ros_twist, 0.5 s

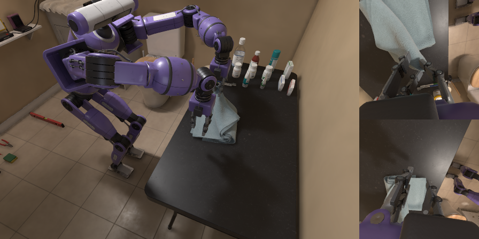R 666 -143 163, 0 0 -100, -100 0 0, 44. L 666 145 161, 0 0 -100, -100 0 0, 36. Camera 811 -735 833, -26 64 -72, 93 38 0

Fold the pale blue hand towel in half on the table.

right_twist: {linear: {x: 0.000, y: 0.000, z: 0.000}, angular: {x: 0.00, y: 0.00, z: 0.00}}
right_gripper: {position: 0.044}
left_twist: {linear: {x: 0.128, y: -0.022, z: -0.010}, angular: {x: 0.00, y: -0.03, z: 0.00}}
left_gripper: {position: 0.034}
